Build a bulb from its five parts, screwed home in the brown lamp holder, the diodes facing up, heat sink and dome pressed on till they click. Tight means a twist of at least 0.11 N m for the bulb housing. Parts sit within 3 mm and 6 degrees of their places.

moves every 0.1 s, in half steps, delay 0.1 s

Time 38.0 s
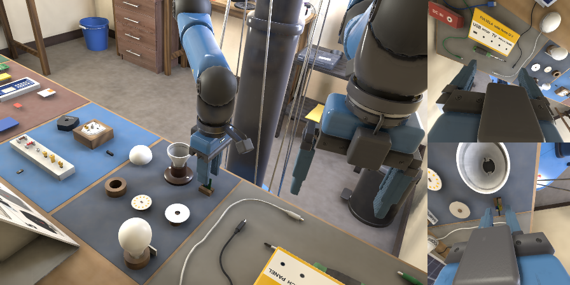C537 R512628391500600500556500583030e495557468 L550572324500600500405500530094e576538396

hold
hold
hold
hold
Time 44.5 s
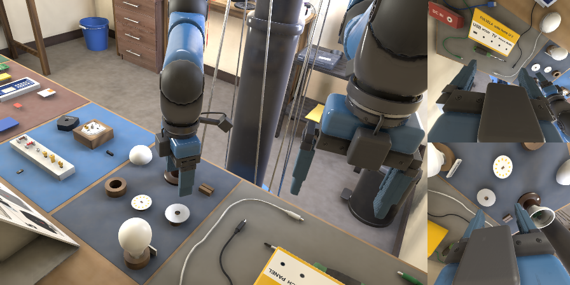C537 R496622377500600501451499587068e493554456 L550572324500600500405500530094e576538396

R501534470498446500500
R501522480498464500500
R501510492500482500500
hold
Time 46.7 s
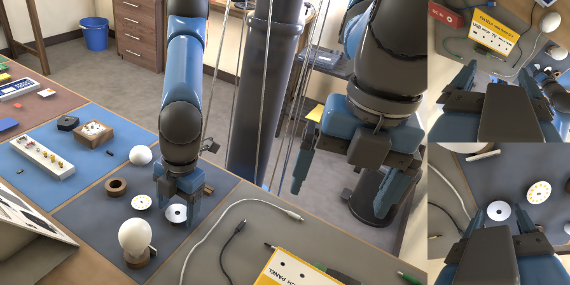C537 R497636370500600500418500557068e494550445 L550572324500600500405500530094e576538396

hold
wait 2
R500500500500500500496
hold
hold
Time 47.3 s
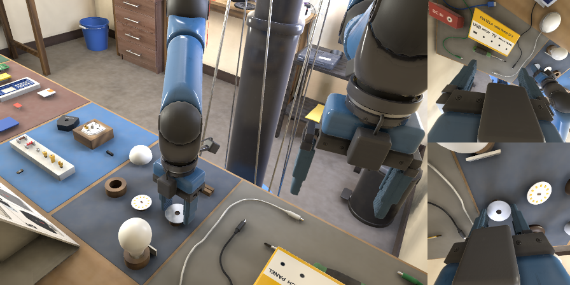C537 R497636369500600500418500557052e494550445 L550572324500600500405500530094e576538396

R499476506
R500452514
R499436532
R499426553
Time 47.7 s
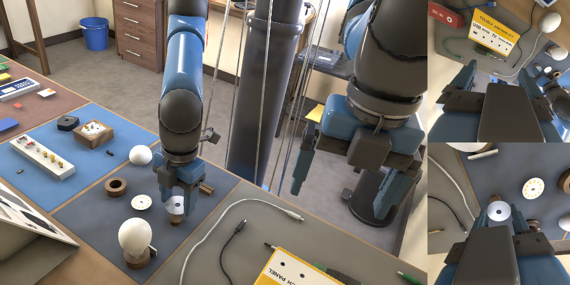C537 R497630371500600499418501557052e494552448 L550572324500600500405500530094e576538396

R495428568
R489440575
R483468580
R478492582
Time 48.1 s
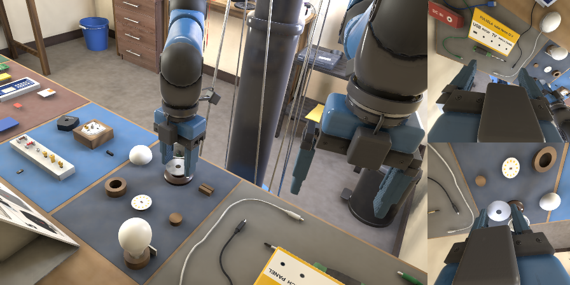C537 R495615386500600499418501557052e493556465 L550572324500600500405500530094e576538396

R479502565
R485502544
R492502521
hold
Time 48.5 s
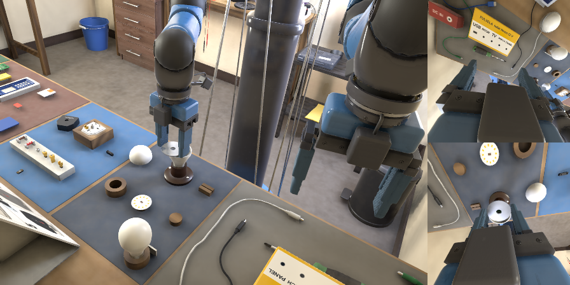C537 R491615399501600500418501557052e492558478 L550572324500600500405500530094e576538396

hold
hold
hold
hold
hold
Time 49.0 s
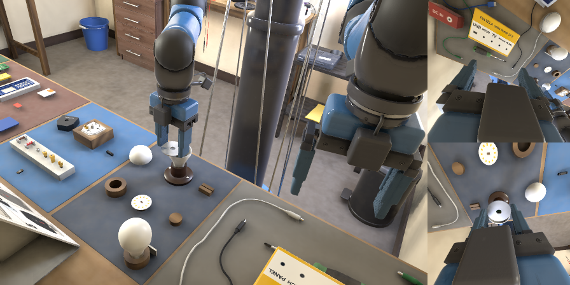C537 R491616399500600500418500557052e492558479 L550572324500600500405500530094e576538396

hold
hold
R507504507
R512508512
R514510514
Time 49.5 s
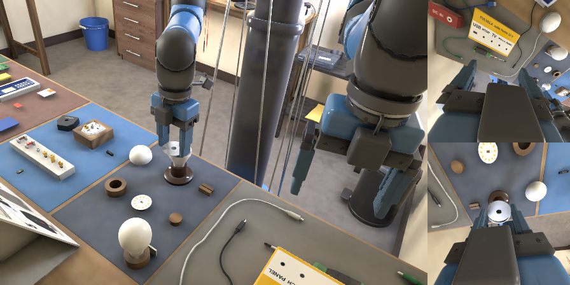C537 R492616400500600500418500557052e492558480 L550572324500600500405500530094e576538396

R514510514
R512508512
R507504507
hold
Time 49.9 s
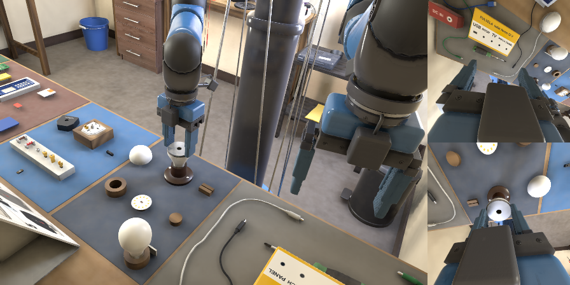C537 R495618403500600500418500557052e492558482 L550572324500600500405500530094e576538396

hold
R500500500
hold
R500500502500500500514
R500500502500500500508
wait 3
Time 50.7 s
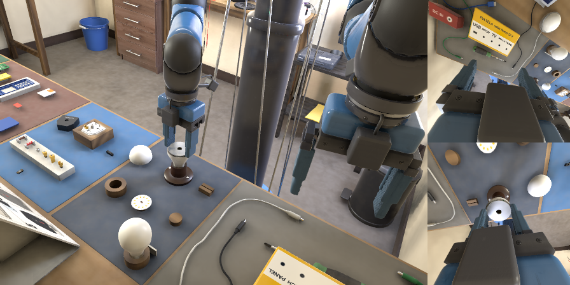C537 R495619403500600500418500557057e492558483 L550572324500600500405500530094e576538396

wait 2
R500498500
R500496500500500500460
R500494500500500500460
R500494500500500500471
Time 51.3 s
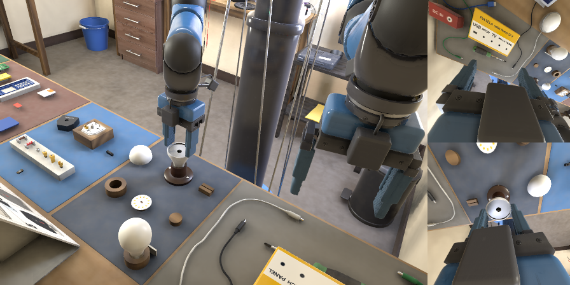C537 R495618403500600500418500557038e492558483 L550572324500600500405500530094e576538396

hold
hold
R500504500
R500508500
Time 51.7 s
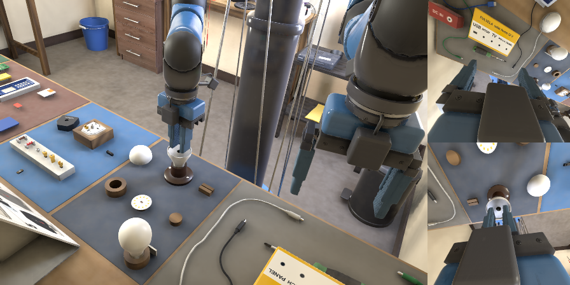C537 R495618403500600500418500557017e492558483 L550572324500600500405500530094e576538396

R500510500
R500510500
R500510500
R500510500
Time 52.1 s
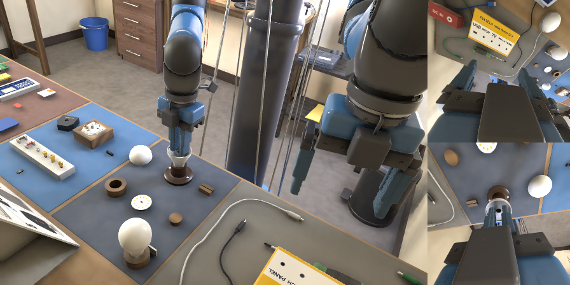C537 R495620403500600500418500557017e492558483 L550572324500600500405500530094e576538396

hold
hold
hold
R500490500
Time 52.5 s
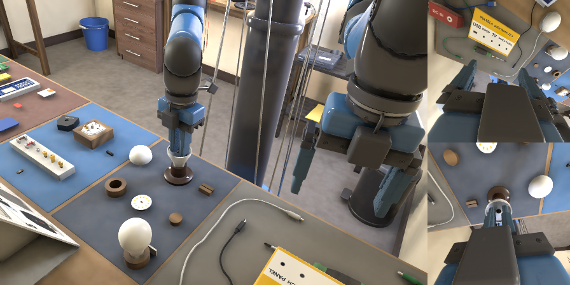C537 R495620403500600500418500557017e492558482 L550572325500600500405500530094e576538396

R499474496500500500540
R489472482500500500540
R477482468500500500540
R466500450500500500540
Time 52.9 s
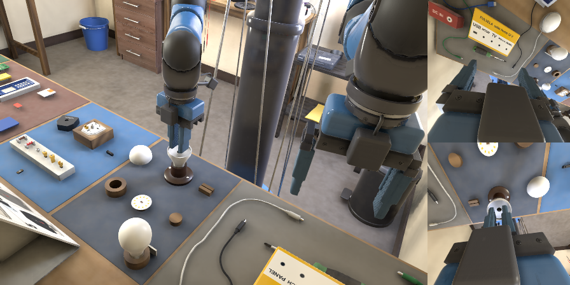C537 R494616401500600500418500557017e492558481 L550572324500600500405500530094e576538396

R456518436500500500527
R454534434
R456546438
R461550445
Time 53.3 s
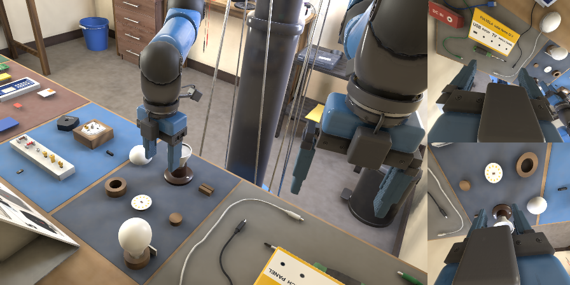C537 R485620388501600500418500557057e491557467 L550572324500600500405500530094e576538396

R467546452
R476534463
R484522477
R493510491
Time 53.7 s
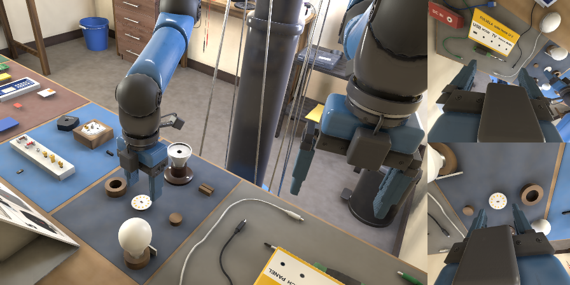C537 R477630377501600500418500557058e488553453 L550572324500600500405500530094e576538396

R498502498
hold
hold
hold
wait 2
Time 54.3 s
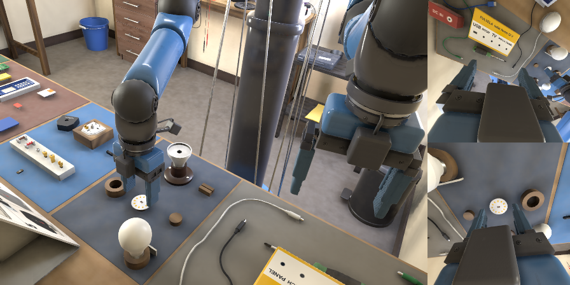C537 R476631376500600500418500557058e488553453 L550572324500600500405500530094e576538396

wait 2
R500510500500510500500
R500522500500520500500
R500524500500514500500
R500518500500506500500
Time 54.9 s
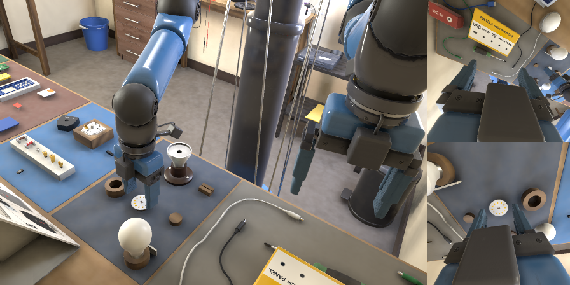C537 R476634376500600500422500563058e488553452 L550572324500600500405500530094e576538396

R500510500
R500504500
hold
R502500500
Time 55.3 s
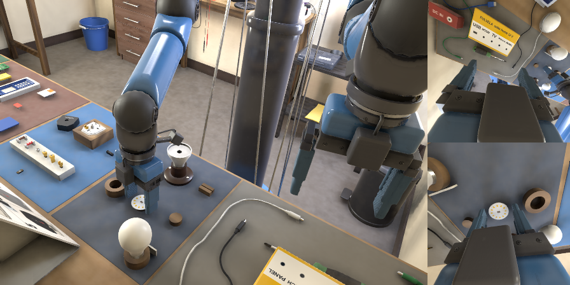C537 R476637376500600500424500565058e488552451 L550572324500600500405500530094e576538396

R502500500500500500483
R500500500
hold
hold
hold
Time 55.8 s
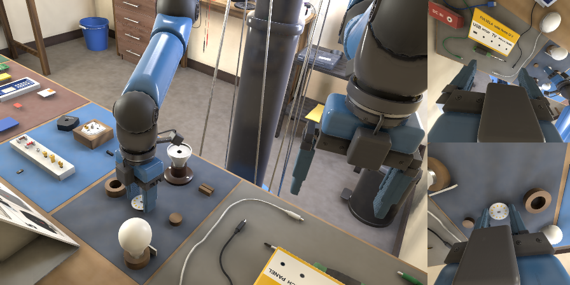C537 R477637376500600500424500565043e488552451 L550572324500600500405500530094e576538396

hold
R502480502
R505458509
R514440523500496500500
R526432539500494500500
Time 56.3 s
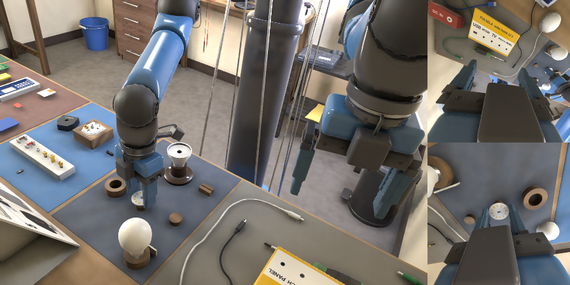C537 R477630377500600500424500564043e489554456 L550572324500600500405500530094e576538396

R533432548500492500500
R535442557500492500500
R536464563502492500500
R534486564502492500500
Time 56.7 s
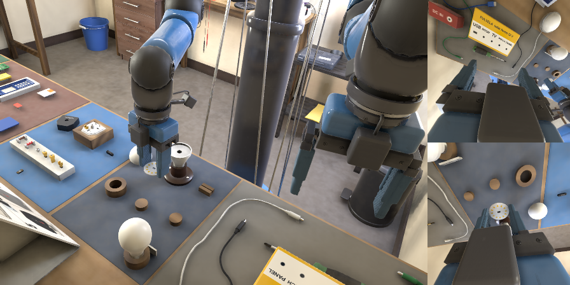C537 R484617388500600499420501560043e492557470 L550572324500600500405500530094e576538396

R526500551
R516504535500498500500
R509502518
hold
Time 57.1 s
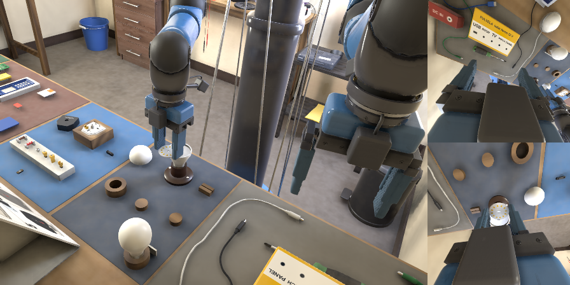C537 R489616397500600499418500557043e492558478 L550572324500600500405500530094e576538396

hold
hold
hold
hold
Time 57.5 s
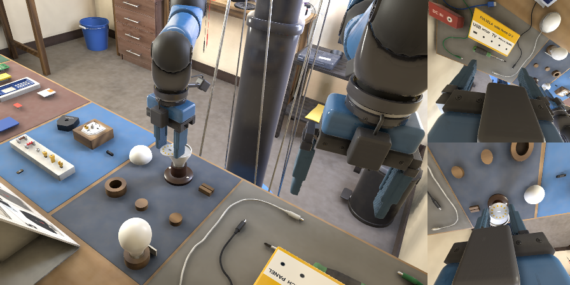C537 R490616398500600500418500557043e492558478 L550572324500600500405500530094e576538396

hold
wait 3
R507502507
R514504513
R518506513
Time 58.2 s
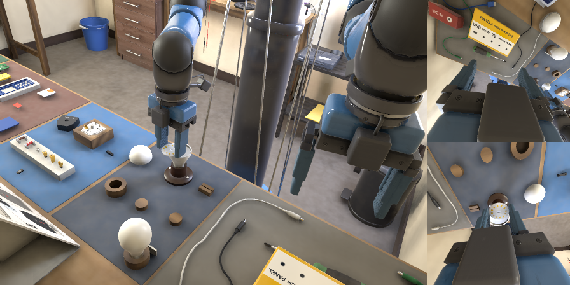C537 R491617399500600500418500557043e492558479 L550572324500600500405500530094e576538396

R516506513
R512504510
R511504508500498498500
R509504508
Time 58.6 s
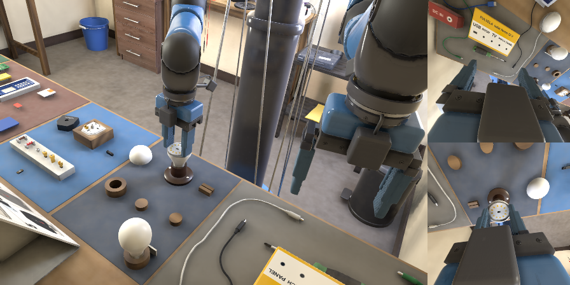C537 R494618402500600500418500557043e492558482 L550572324500600500405500530094e576538396

R505504507
hold
hold
hold
R500500500502500500509
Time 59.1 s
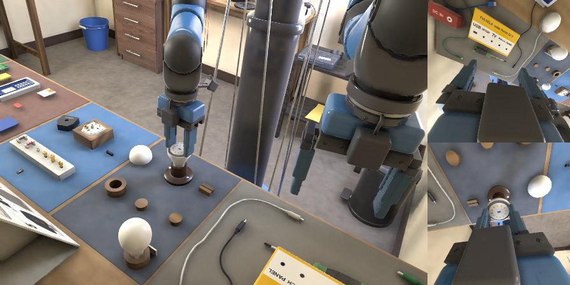C537 R495619402500600500417501556043e492558483 L550572324500600500405500530094e576538396

hold
hold
hold
hold
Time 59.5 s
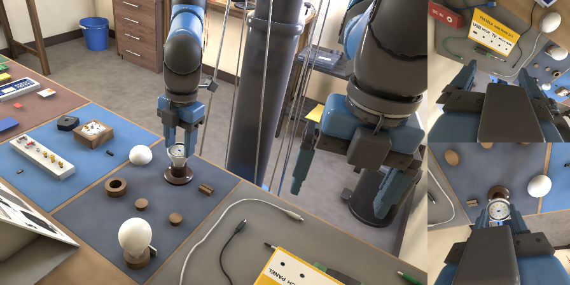C537 R495619402500600501417500556052e492558482 L550572324500600500405500530094e576538396

hold
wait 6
R493484505
R484472510498500500525
R462482522
